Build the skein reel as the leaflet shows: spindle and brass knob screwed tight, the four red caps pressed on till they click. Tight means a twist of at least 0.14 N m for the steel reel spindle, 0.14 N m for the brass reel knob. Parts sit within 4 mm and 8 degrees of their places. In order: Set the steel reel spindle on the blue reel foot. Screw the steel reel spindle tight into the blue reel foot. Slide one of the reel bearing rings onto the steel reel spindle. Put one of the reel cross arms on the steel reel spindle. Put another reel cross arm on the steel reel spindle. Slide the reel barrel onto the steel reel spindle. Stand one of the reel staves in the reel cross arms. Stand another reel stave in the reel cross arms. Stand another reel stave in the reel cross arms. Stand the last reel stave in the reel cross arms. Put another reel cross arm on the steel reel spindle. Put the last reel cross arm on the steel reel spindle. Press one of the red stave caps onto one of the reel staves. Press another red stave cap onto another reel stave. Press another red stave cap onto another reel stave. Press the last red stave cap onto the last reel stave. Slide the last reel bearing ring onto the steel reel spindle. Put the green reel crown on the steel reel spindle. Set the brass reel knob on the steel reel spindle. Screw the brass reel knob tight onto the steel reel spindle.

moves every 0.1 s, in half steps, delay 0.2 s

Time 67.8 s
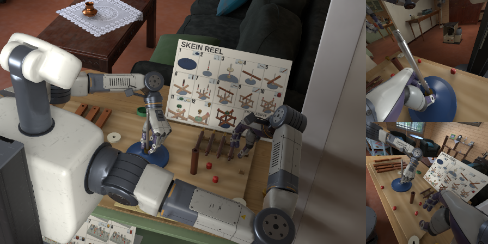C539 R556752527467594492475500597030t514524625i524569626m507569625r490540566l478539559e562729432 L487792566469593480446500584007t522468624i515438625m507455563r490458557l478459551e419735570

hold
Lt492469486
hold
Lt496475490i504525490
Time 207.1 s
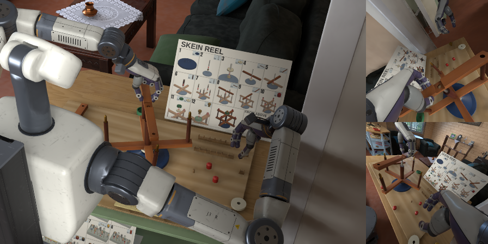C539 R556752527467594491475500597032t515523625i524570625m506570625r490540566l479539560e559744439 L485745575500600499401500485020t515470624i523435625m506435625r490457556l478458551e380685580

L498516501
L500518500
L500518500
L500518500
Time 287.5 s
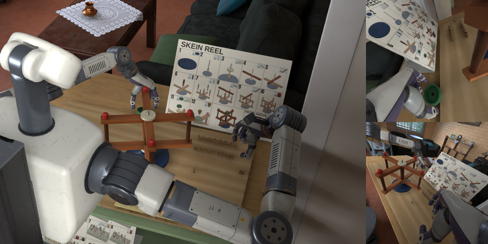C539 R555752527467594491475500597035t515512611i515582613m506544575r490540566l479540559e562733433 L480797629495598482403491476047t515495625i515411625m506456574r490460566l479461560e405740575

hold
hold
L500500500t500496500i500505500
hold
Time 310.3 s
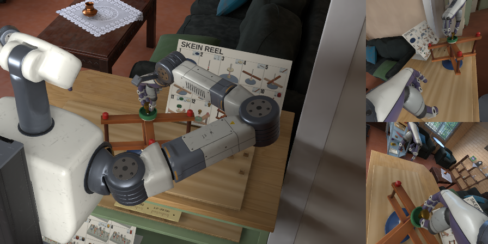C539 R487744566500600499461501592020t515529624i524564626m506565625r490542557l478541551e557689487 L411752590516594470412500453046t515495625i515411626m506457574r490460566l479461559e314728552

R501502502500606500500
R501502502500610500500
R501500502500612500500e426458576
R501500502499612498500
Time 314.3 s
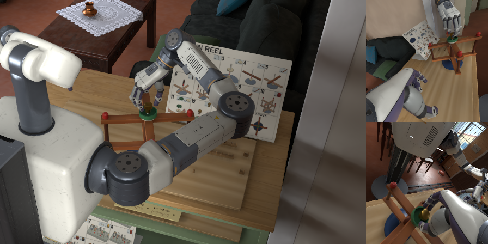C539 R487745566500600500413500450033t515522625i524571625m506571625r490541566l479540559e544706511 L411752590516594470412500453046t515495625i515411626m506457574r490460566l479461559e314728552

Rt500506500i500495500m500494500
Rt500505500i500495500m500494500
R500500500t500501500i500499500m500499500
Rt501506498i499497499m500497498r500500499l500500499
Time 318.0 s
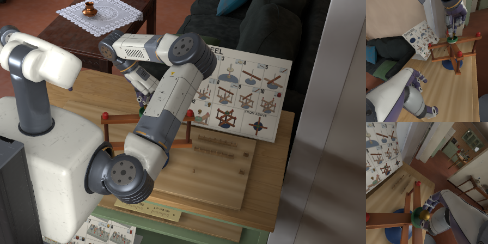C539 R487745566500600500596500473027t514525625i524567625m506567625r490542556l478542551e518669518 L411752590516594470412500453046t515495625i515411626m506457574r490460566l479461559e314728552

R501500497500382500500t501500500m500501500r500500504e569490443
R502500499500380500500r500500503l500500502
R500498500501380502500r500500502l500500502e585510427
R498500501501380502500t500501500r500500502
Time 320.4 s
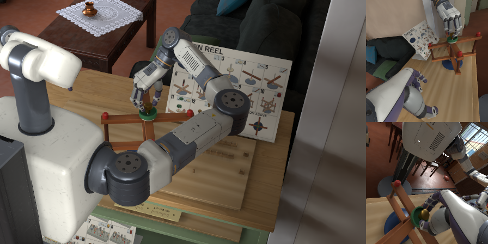C539 R487745566500600500416500445026t515526625i524568625m506567626r490540566l479539559e543706513 L411752590516594470412500453046t515495625i515411626m506457574r490460566l479461559e314728552

Ri500495500m500499500
Ri500495500
Rt500505499i499499499m500498499
R501500502500516500500t501510498i499498499m500495498r500500497l500500498
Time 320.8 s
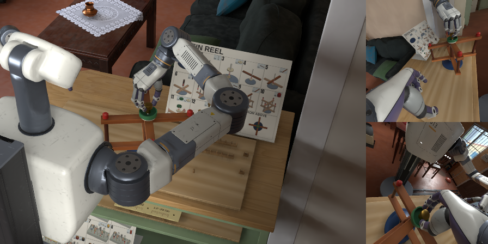C539 R487745566500600500417500444023t515526624i524564626m506564626r490540566l479539559e542706513 L411752590516594470412500453046t515495625i515411626m506457574r490460566l479461559e314728552

R503500501500540500500t501510498i499497499m500494498
R502500499500570500500i499496499r500500497l501500497e543492450
R502500499500592500500t501509498i499494498m500494498r500500497l501501497
R502500499500606500500t501510497m500493497
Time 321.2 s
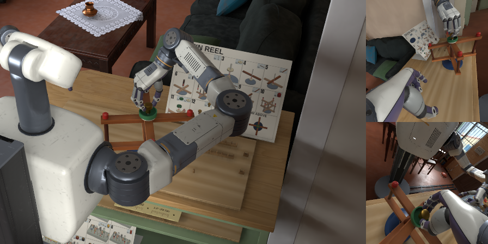C539 R487745566500600500406500466021t515528624i524565625m506564625r490540563l479539557e547706508 L411752590516594470412500453046t515495625i515411626m506457574r490460566l479461559e314728552

R502500499500610500500t501512497i499494498r500500497l500500498e550476418
R502500499502608499500t502513497m500493497r500500497l500500498
R500500500502604499500l500500498e524444438
R499500498503596501500r500501498l500501498
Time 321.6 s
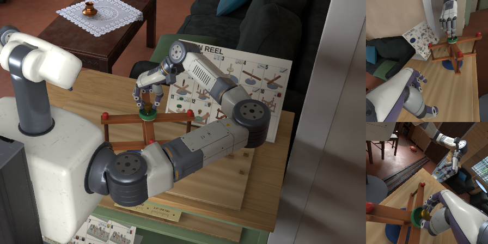C539 R487745566501600499407501537021t515528624i524564625m506564625r490540560l479540554e556701494 L411752590516594470412500453046t515495625i515411626m506457574r490460566l479461559e314728552

R499500498501590502500r500501498l500501498e502440467
R499500498501588502500
R499500498500588500500e483440498
R499500498502588499500r500501499l500501499e473440513
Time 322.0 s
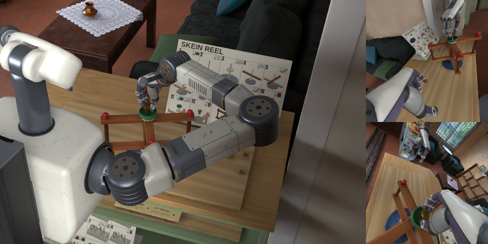C539 R487745566500600499447501585021t515528624i524564625m506563625r490541557l478541552e557690487 L411752590516594470412500453046t515495625i515411626m506457574r490460566l479461559e314728552

R499502498501592497500
R500502500499602498500e453450550
R498502501500608500500m499492497r499502499
R498502501501612497500e424456577
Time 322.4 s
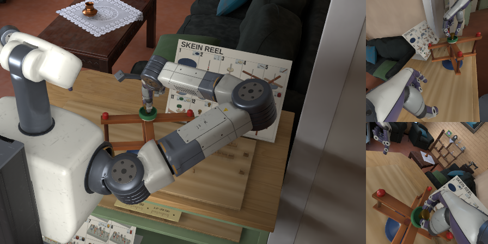C539 R487745566499600499507501600021t515528624i524565625m506564625r490542556l478542551e551680492 L411752590516594470412500453046t515495625i515411626m506457574r490460566l479461559e314728552

R498502501501614497500
R500502500499614498500e413470577
R500502500499612498500
R500502500499612498500
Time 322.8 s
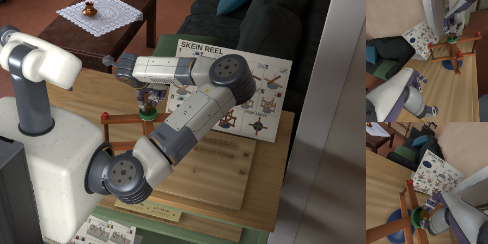C539 R487745566498600500574501567020t515528624i523564625m506563625r490543556l478542551e536673506 L411752590516594470412500453046t515495625i515411626m506457574r490460566l479461559e314728552

R498502501499612498500e428506559
R500502500497612499500e431502548
R500502500497602499500e435492535
R498502501497582499500e449492524
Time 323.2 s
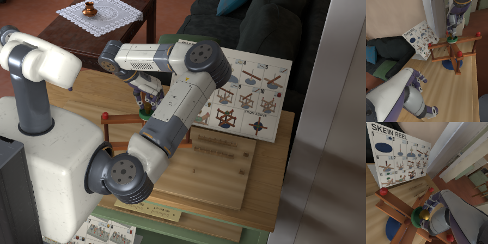C539 R487745566499600501600501497020t515528624i523564625m506563625r490543556l478542551e523672517 L411752590516594470412500453046t515495625i515411626m506457574r490460566l479461559e314728552

R498500501499554498500t501507498i500496499m500496499e464490514
R501500502499524498500t500501500i500499500m500499500
R501500502500492500500t500498500i500502500m500502500
R501502502498464501500t500496500i500504500m500504500
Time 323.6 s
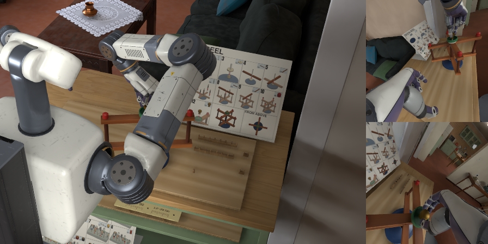C539 R487745566500600501591500458022t514527624i524565625m506564625r490543556l478542551e515670520 L411752590516594470412500453046t515495625i515411626m506457574r490460566l479461559e314728552

R501502502500438500500t501495500i500506500m500507500r500499502l500499501
R502500499500408500500m500507500r500498504l500499504e534480467
R502498499500390500500m501504500r501497505l500499503
R501496497500382500500r500499506l501499505
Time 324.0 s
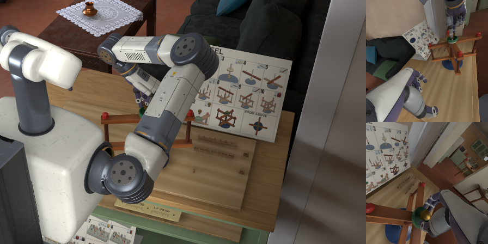C539 R487746567499600500600501496033t515523624i524570625m506571625r490542558l478541552e519669517 L411752590516594470412500453046t515495625i515411626m506457574r490460566l479461559e314728552

R499500498500380500500e577498438
R500500500501380502500r500500504l500500503
R500500500501380502500l500500502e591522421
R500500500501380502500r500500502
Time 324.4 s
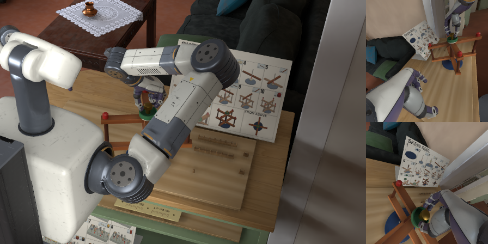C539 R487745566500600499571501570035t515522624i524571625m507572625r490541564l478540557e534668505 L411752590516594470412500453046t515495625i515411626m506457574r490460566l479461559e314728552

R500500500500384500500e581542424
R503500501501394502500r500500501l501500501e558536437
R501500502501404502500
R501500502501412502500l500499501e533532465
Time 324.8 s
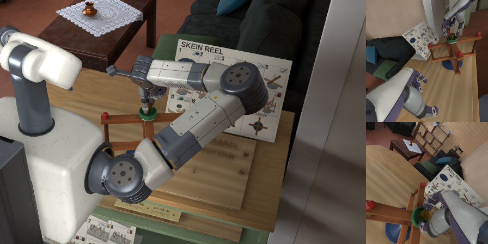C539 R487745566500600499500501600035t515522624i524571625m507572625r490540566l478540559e549675491 L411752590516594470412500453046t515495625i515411626m506457574r490460566l479461559e314728552

R501500502501418502500l500499501
R502500503499420503500e530568497
R501500502499416503500e529604515
R501502502498412501500e520618530
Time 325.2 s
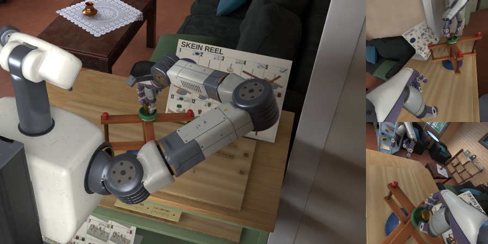C539 R487745566501600500445501584035t515522624i524571625m507572625r490540566l479539560e555683486 L411752590516594470412500453046t515495625i515411626m506457574r490460566l479461559e314728552

R503502501500404500500e501608546
R501502502500394500500
R500500500500386500500
R498500501500380500500
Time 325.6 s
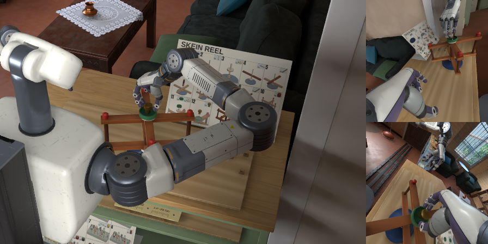C539 R487745566501600500406501534035t515522624i524571625m507572625r490540566l479539560e556703494 L411752590516594470412500453046t515495625i515411626m506457574r490460566l479461559e314728552

R498500501500384500500
R498502501498406501500e444504571
R497500499499432498500t500504500i500496500m500495500
R499500498499460498500
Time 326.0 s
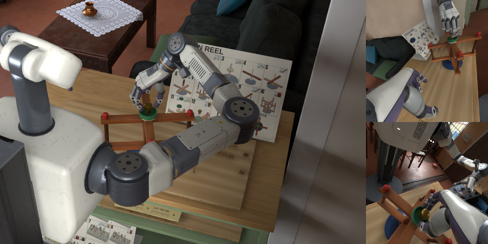C539 R487745567499600500408499461035t515522624i524571625m507572625r490540566l479539560e546708509 L411752590516594470412500453046t515495625i515411626m506457574r490460566l479461559e314728552

R502502499501482497500t500504500i500496500m500495500
R503502501499494498500t500504500i500496500m500495500
Ri500496500m500495500
Rt500503500i500496500m499500500
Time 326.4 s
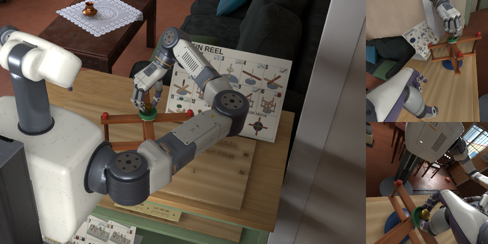C539 R487745566500600500417500444025t515526624i524567625m507566625r490540566l479539560e542708513 L411752590516594470412500453046t515495625i515411626m506457574r490460566l479461559e314728552

Ri500499500m500498499
Rt500508498i499497499m500496498r500500498l500501498
R500500500500516500500t501511497i499496498m500494497r500500497l501500497
R500500500500536500500t501509498i499496499m500495498r500500497l501501497
R502500499500566500500t501509498i499495499m500494498r500500497l501501497e543496450
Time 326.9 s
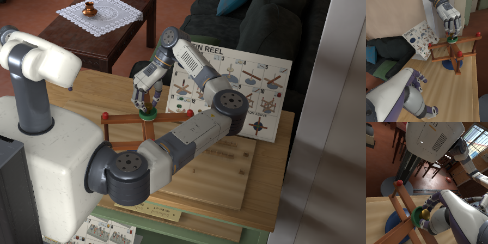C539 R487745566500600500417500444022t515528624i524565625m507565625r490540565l478539559e543708513 L411752590516594470412500453046t515495625i515411626m506457574r490460566l479461559e314728552

R502500499502590499500r500500497
R502500499502606499500t501510498r500500497l500500498
R500500500501612502500t501511497i499494498m499493498r500500497l500500498e551478420
R500500500501612502500t501513497m499492498l500500498
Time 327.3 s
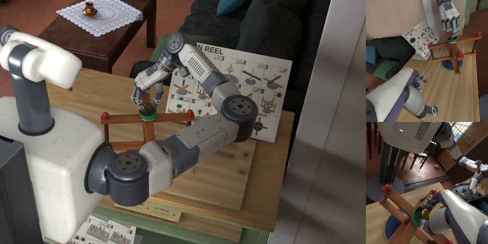C539 R487745566501600500401501489022t515528624i524565625m507565625r490540561l479540555e552707502 L411752590516594470412500453046t515495625i515411626m506457574r490460566l479461559e314728552

R500500500501608502500t501514496i499493498r500501497l500501498e530454435
R500500500503604501500l500501498e515442450
R500500500502596499500
R500500500500592500500r499501499l500501499
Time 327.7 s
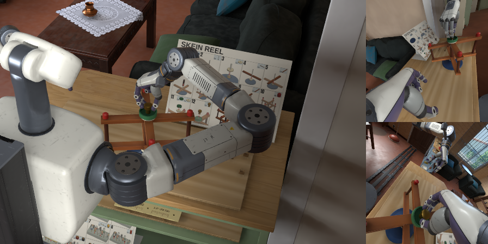C539 R487745566500600499420501560021t515528624i524565625m506564625r490541558l479541553e558698489 L411752590516594470412500453046t515495625i515411626m506457574r490460566l479461559e314728552

R500500500501590502500e485448502
R500500500501592502500
R500500500500598500500r500501499e463450540
R501500502500606500500
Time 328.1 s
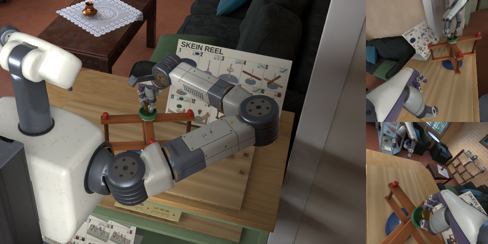C539 R487745566500600500470500595021t515529624i524565625m506564625r490542557l478542551e556688488 L411752590516594470412500453046t515495625i515411626m506457574r490460566l479461559e314728552

R501500502500610500500e438456572
R500500500500614500500
R500500500499612498500e419466580
R500500500499612498500
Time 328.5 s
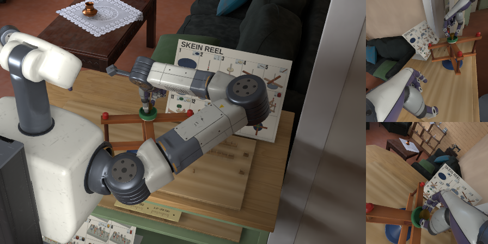C539 R487745566499600500540500592021t515528624i524565625m506564625r490542556l478542551e545680501 L411752590516594470412500453046t515495625i515411626m506457574r490460566l479461559e314728552

R500500500500612500500e418478567
R500500500500612500500e412464552
R501500502500612500500e409456542
R500500500499610498500e427478537
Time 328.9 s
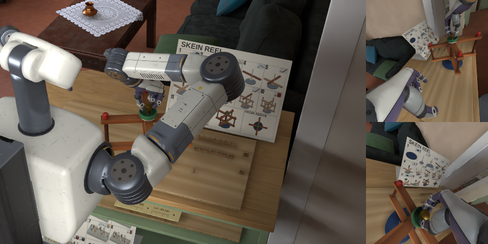C539 R487745566499600501593501538021t515528624i524565625m506564625r490542556l478542551e529675514 L411752590516594470412500453046t515495625i515411626m506457574r490460566l479461559e314728552

R500500500498594501500e444490527
R502500499498574501500t501513497i499494499m500494498e457490518
R502500499500542500500t501506499i500498500m500497499
R500500500500514500500t500499500i500501500m500501500
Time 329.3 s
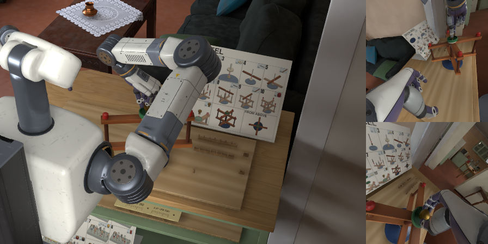C539 R487746566500600500595500469021t515528624i524564625m506564626r490542556l478542551e516671520 L411752590516594470412500453046t515495625i515411626m506457574r490460566l479461559e314728552

R500500500500482500500t500498500i500503500m500503500
R501500502500456500500t500496500i500505500m500504500
R500500500500426500500t500494500i500506500m500507500r500498502l500499501
R500500500501402502500t500496500i500504500r500498506l501498505e540480461
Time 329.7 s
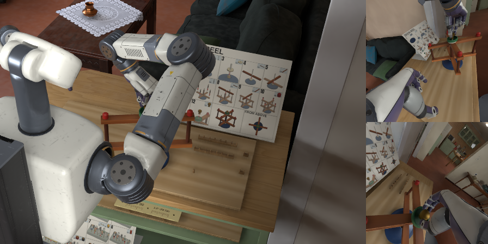C539 R487745566500600500594500465025t515526624i524567625m506566626r490542556l478542551e516670519 L411752590516594470412500453046t515495625i515411626m506457574r490460566l479461559e314728552

R500500500500386500500m500503500l500499503
R502500499500380500500l501499505
R499500498500380500500r500500502l500499504e581502436
R499498498501382502500r500500502
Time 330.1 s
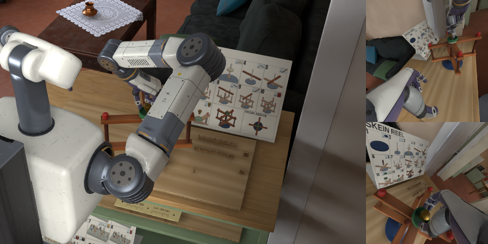C539 R487746567500600500595500532035t515521624i524571625m506572626r490540561l478540555e527667511 L411752590516594470412500453046t515495625i515411626m506457574r490460566l479461559e314728552

R500498500501382502500r500500502e591526421
R502500499501382502500r500500502l501500501
R502500499501386502500r500500502e577540424
R502500499501396502500r500500502e554528437
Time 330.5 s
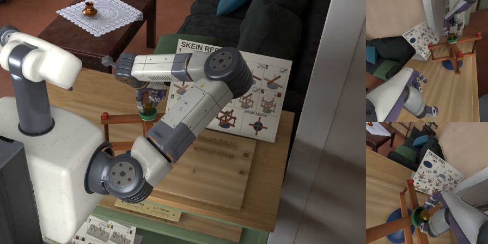C539 R487745566500600499542501591035t515521624i524571625m506572626r490540564l478539559e544672496 L411752590516594470412500453046t515495625i515411626m506457574r490460566l479461559e314728552

R501500502501406502500
R499500503501414502500
R502500503501420502500
R502500503501420502500e531578501
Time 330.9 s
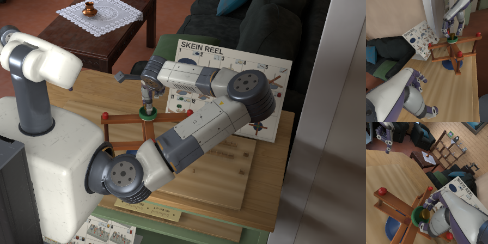C539 R487745566501600499473501596035t515521624i524571625m506572626r490540566l479539559e553678487 L411752590516594470412500453046t515495625i515411626m506457574r490460566l479461559e314728552

R501500502499414503500e527608519
R500502500498410501500e515620535
R502502499500402500500e497606548
R500502500500390500500
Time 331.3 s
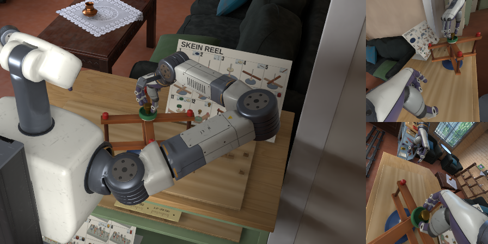C539 R487745566500600499425501566035t515521624i524571625m506572626r490540566l479539559e557696489 L411752590516594470412500453046t515495625i515411626m506457574r490460566l479461559e314728552

R498500501500382500500
R498500501500380500500e444516587
R498500501500392500500
R498498501499412498500
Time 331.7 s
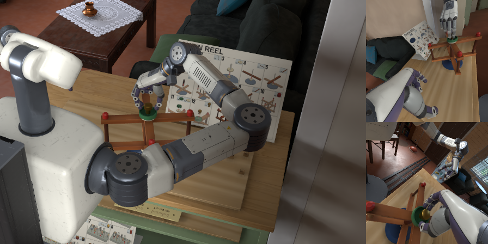C539 R487745566500600500400500498035t515521624i524571625m506572626r490540566l479539559e551708503 L411752590516594470412500453046t515495625i515411626m506457574r490460566l479461559e314728552

R498498501499442498500t500505500i500495500m500494500
R500500500499466498500
R501502502499486498500t500505500i500495500m500494500
Rt500505500i500495500m500494500
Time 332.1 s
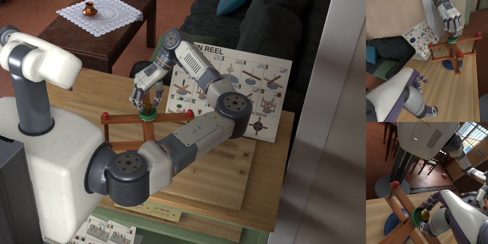C539 R487745566499600500415500447030t515524624i524569625m506569626r490540566l479539559e543708513 L411752590516594470412500453046t515495625i515411626m506457574r490460566l479461559e314728552

R500500500i500495500m500494500
Rt500501500i500499500m500498499
Rt501507498i499497499m500497498r500500499l500500499
R501502502500502500500t501513496i499495498m500495497r500500497l500500497
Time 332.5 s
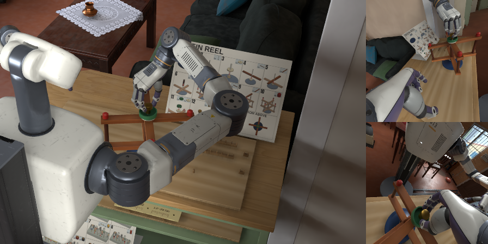C539 R487745566500600500417500444023t515526625i524564626m506564627r490540566l479539559e542708513 L411752590516594470412500453046t515495625i515411626m506457574r490460566l479461559e314728552

R501500502500520500500t502515496i499493498m500493497
R502500499500544500500r500500497e530492467
R502500499502574499500i499492498m499492497r500500497l501501498
R502500499500598500500l501501498
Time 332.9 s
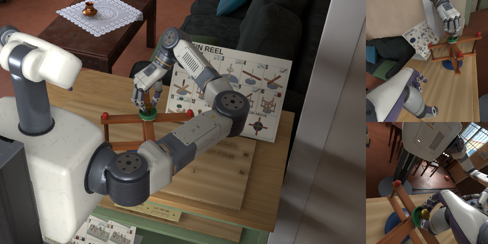C539 R487745567500600500410500456021t515528624i524564625m507564625r490540563l479539557e545708511 L411752590516594470412500453046t515495625i515411626m506457574r490460566l479461559e314728552

R502500499500610500500t502514496r500500497l501501498e557488419
R502500499500612500500l500500498
R499500498502610499500r500501497l500500498e537460428
R499500498503608501500e526450437
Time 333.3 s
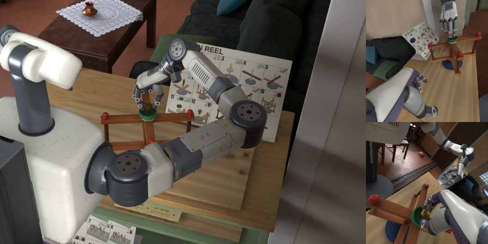C539 R487745566501600499403501523020t514528624i524564625m505563625r490540560l479540554e555705497 L411752590516594470412500453046t515495625i515411626m506457574r490460566l479461559e314728552

R499500498503600501500r500501498l500501498e511438455
R500500500501594502500
R500500500500590500500
R498498501500592500500r499501499l500501499e482444508
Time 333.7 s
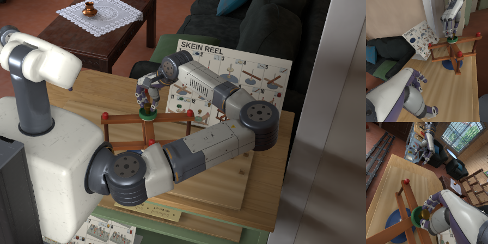C539 R487746566500600499440501580020t514528624i524564625m505563625r490541557l479541552e558694487 L411752590516594470412500453046t515495625i515411626m506457574r490460566l479461559e314728552

R498498501502594499500
R498500501502602499500e460448543
R498500501501608497500r500502499
R498500501499610498500
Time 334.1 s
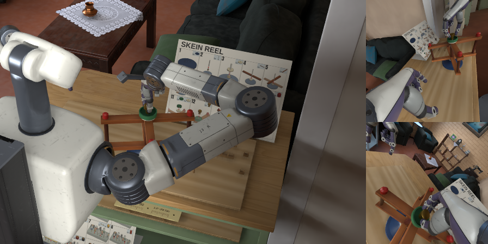C539 R487746566499600499500501600020t514528624i524564625m505563625r490542556l478542551e553685491 L411752590516594470412500453046t515495625i515411626m506457574r490460566l479461559e314728552

R498500501499612498500e425462579
R500500500499614498500
R500500500501612497500t504514497e416476575
R500500500499612498500e418484567
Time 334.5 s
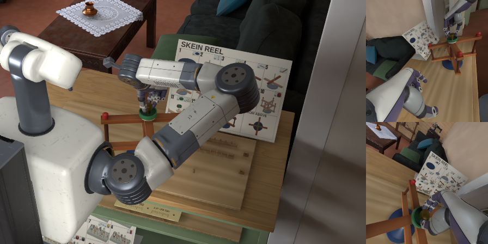C539 R487746566498600500569501572020t514528624i524564625m505563625r490543556l478542551e540678506 L411752590516594470412500453046t515495625i515411626m506457574r490460566l479461559e314728552

R500500500496612498500e407458551
R500500500497612499500e408458541
R501500502499608498500m501494498
R501500502499590498500e444490527
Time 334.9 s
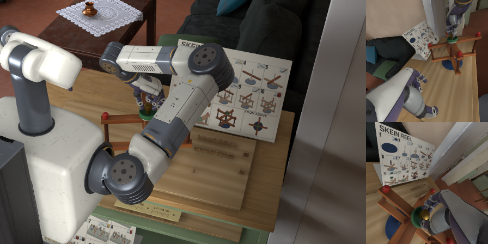C539 R487746566499600500600501505020t514528624i524564625m505563625r490543556l478542551e523671516 L411752590516594470412500453046t515495625i515411626m506457574r490460566l479461559e314728552

R501500502497566499500t503511497i498494498m500496498e457490518
R501500502499534498500t501504499i499498499m499498499
R500502500500506500500t500499500i500501500m499501500
R500500500500474500500t501497500i501503500m500503500
